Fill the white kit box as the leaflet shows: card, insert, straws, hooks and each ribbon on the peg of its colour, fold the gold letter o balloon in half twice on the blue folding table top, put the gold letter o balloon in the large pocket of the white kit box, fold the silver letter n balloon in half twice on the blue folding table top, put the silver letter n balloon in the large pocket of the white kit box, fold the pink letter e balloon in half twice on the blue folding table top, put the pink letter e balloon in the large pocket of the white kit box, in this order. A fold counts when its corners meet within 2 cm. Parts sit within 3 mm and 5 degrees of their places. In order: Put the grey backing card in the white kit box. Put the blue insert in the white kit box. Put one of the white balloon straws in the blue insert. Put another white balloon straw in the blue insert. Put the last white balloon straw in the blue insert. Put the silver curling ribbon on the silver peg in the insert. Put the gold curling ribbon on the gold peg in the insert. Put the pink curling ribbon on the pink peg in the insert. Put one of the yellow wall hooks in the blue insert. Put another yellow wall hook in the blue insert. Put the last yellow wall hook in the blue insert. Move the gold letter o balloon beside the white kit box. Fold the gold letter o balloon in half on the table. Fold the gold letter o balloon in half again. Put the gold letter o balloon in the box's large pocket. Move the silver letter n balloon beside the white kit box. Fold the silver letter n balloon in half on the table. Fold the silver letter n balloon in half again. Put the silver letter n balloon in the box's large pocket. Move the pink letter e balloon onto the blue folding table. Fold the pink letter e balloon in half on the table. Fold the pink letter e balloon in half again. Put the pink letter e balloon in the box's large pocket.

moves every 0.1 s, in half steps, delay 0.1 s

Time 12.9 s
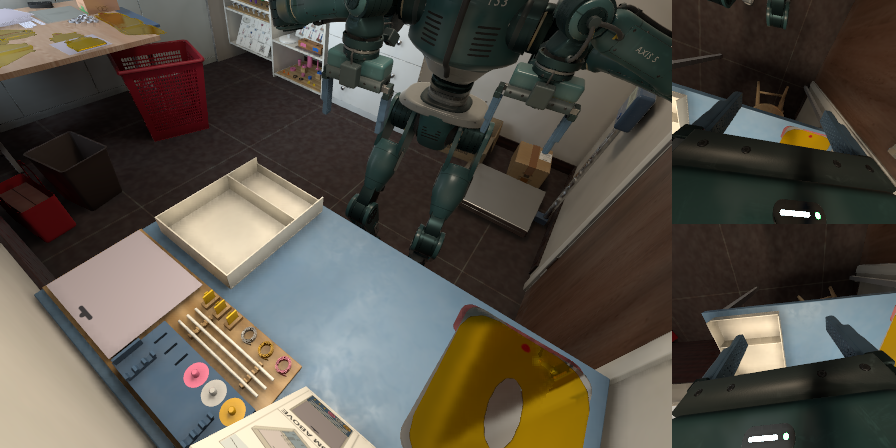C548 R517592399500600499586500449110e482560460 L597589387499600501586501449110e669557378

hold
B503501499
B511502497
B523504495
B534505492
B544507490
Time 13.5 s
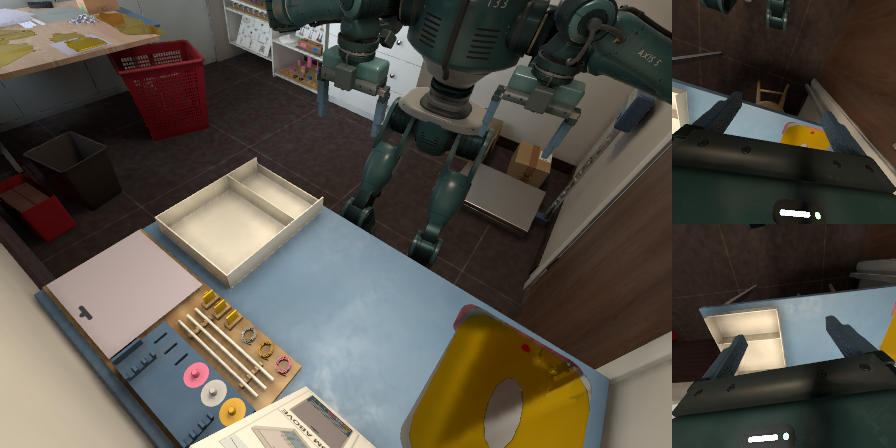C548 R512591392499600499585500447110e478560454 L593588379499600501585501448110e664557368

B551508488
B557509487
B561510486
B564511485
B564510484
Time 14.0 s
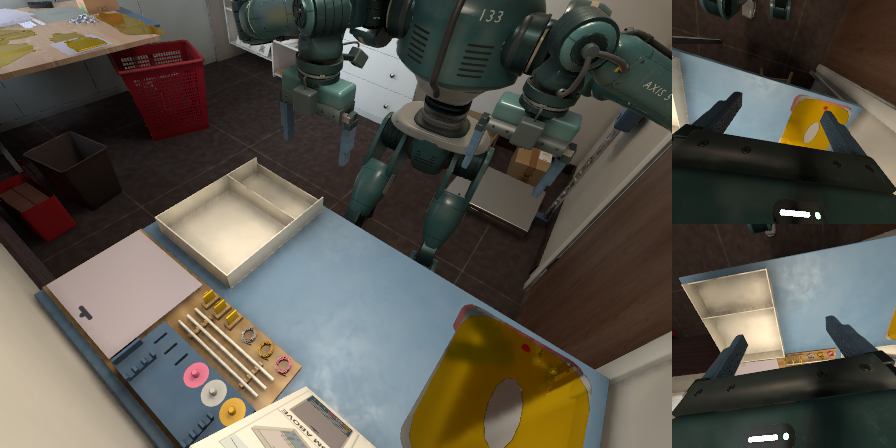C548 R495592366500600499582500443110e464560430 L575589349500600501582501443110e645557335

B562510485
B558509486
B552508488
B544507490
B536506492
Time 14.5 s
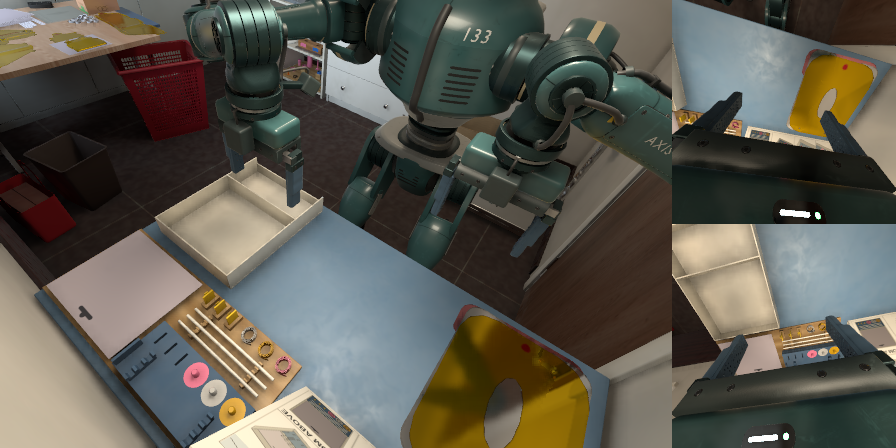C548 R477592343500600500579500439110e449560408 L556589321500600501579501439110e626557305

B525505494
B514503496
hold
hold
hold
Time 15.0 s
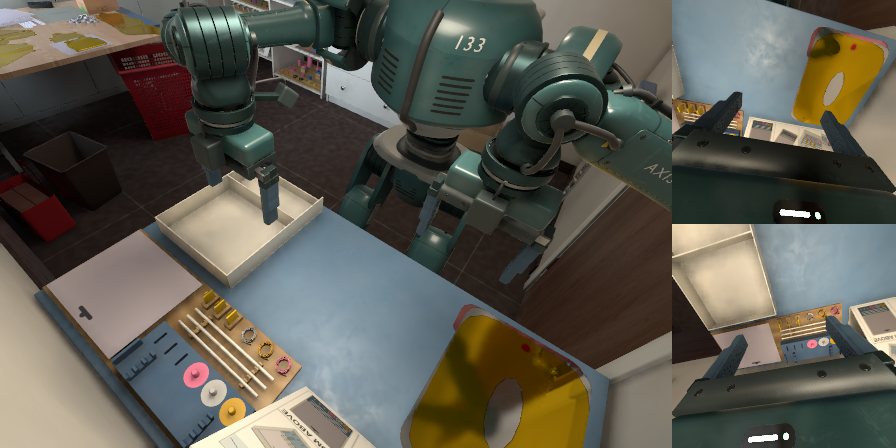C548 R473592338500600500578500438110e446560403 L551589315500600501579501438110e621557297

hold
hold
R500504500 L500502500
R500514500e500514500 L500514500e500514500
R500530500e500530500 L500532500e500532500
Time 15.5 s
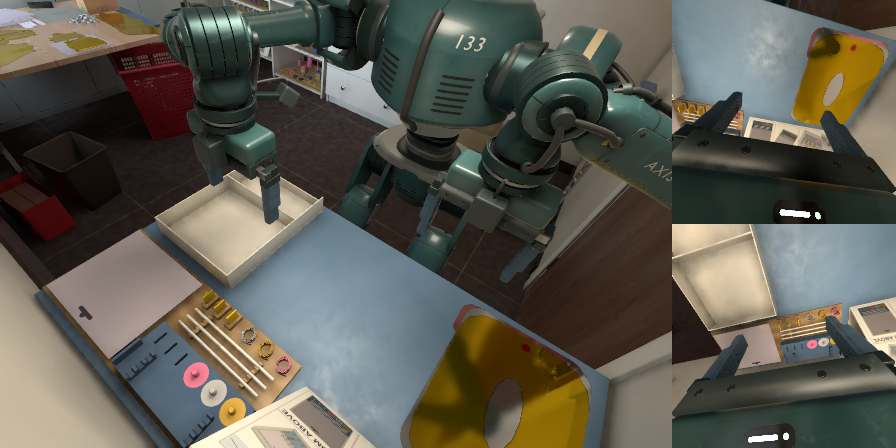C548 R473593338499600499578500438110e446561403 L551590315500600501579501438110e621558297

R500542500e500542500 L500544500e500542500
R500544500e500542500 L500544500e500542500
R500540500e500538500 L500538500e500538500
R500526500e500530500 L500526500e500532500
hold
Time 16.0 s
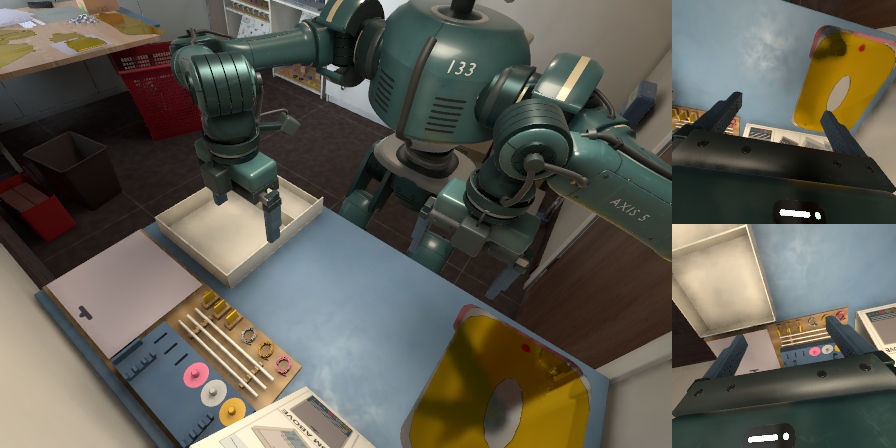C548 R473604337499600500578500438110e446571403 L551601315500600501579501438110e621569297

R500500500
hold
hold
hold
E497500
E482498
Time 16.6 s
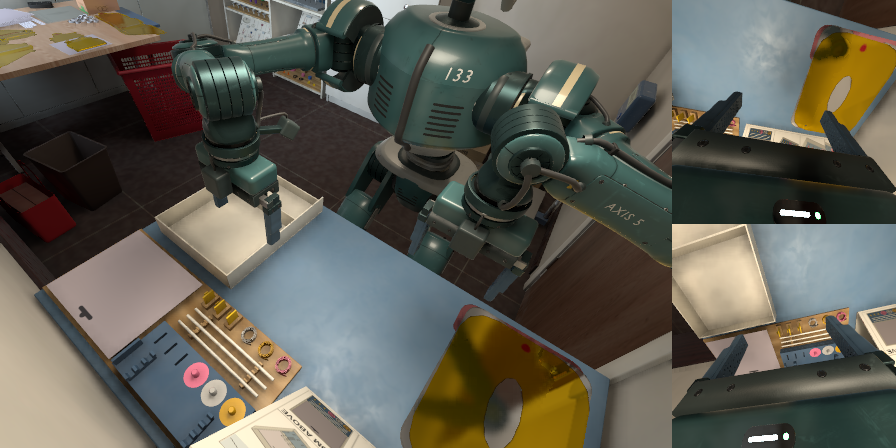C548 R473604337499600500578500438110e446572403 L551601315500600501579501438110e621569297

E464496
E457496
E467497
hold
hold
